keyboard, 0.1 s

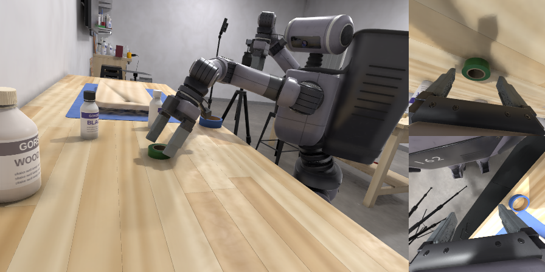R 232 23 1091, 0 100 0, -42 0 -91, 94. L -79 217 575, -40 87 -28, 57 0 -82, 94. Camera 1169, 4 30 95, 99 -14 0

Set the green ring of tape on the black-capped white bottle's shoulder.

L> f2 w1
